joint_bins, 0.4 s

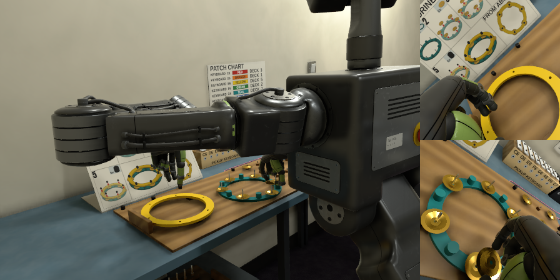R joints 83 26 -103 131 40 -97 112, 372 -53 52, 0 -1 -100, 100 -9 0, 24, tips 17 20 107, 17 73 108, 6 44 67, -10 41 60, -22 41 55. L joints 104 77 -104 137 58 -70 66, 402 268 141, 0 0 -100, -100 0 0, 37, tips 15 -21 124, 24 -73 125, 7 -73 125, -10 -40 66, -21 -39 60. Torso joints 395. Base. Camera -398 610 439, 84 -49 -22, -51 -86 -7

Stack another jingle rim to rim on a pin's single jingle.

126 127 126 125 125 130 128 23 128 128 128 128 128 128 128 128 128 128 128 128 128 128 128 128 128 128 128 128 128 128 100 128 128 128 128 128 128 128 128 128 128 128 128 128 128 128 128 128 128 128
